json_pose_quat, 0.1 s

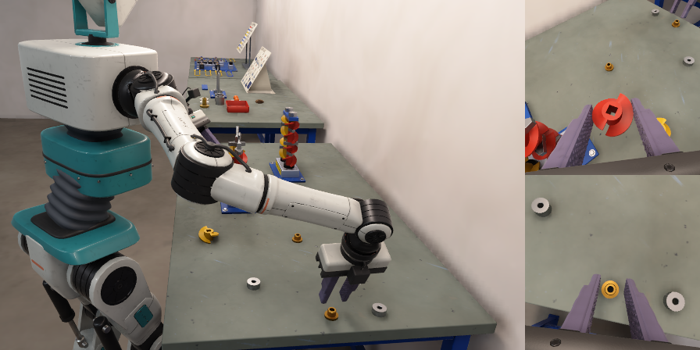R 177 -645 55, 26 33 -91, 78 -63 -1, 35. L 318 -177 193, 21 -67 -71, -96 -29 -1, 55. Base. Camera -541 -990 629, 74 57 -37, 62 -78 5
{"right": {"position": [0.177, -0.645, 0.055], "rotation": [0.096, -0.881, -0.421, -0.195], "gripper": 0.035}, "left": {"position": [0.318, -0.177, 0.193], "rotation": [0.225, 0.742, -0.550, 0.310], "gripper": 0.055}, "base": [0.000, 0.000, 0.000]}

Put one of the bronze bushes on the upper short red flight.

{"right": {"position": [0.177, -0.645, 0.054]}, "left": {"position": [0.348, -0.176, 0.232], "rotation": [0.249, 0.701, -0.603, 0.289], "gripper": 0.043}}
